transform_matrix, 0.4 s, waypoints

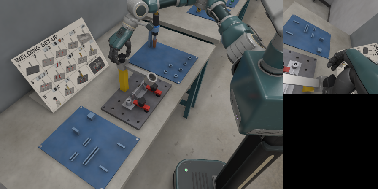R 527 -273 232, 0 0 -100, 73 69 0, 47, tips 9 10 124, 24 72 125, 6 73 125, -10 40 66, -21 39 59. Base. Camera 398 473 860, 3 -65 -76, -100 -6 1
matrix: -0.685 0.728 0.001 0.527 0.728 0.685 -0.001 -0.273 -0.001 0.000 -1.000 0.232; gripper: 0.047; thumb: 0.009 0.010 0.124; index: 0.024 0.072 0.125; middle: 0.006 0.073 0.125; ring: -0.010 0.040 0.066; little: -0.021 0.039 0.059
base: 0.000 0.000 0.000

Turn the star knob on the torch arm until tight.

matrix: -0.682 0.732 0.000 0.515 0.732 0.682 0.000 -0.315 0.000 0.000 -1.000 0.234; gripper: 0.037; thumb: 0.016 0.021 0.124; middle: 0.007 0.073 0.126
base: 0.000 0.001 0.006
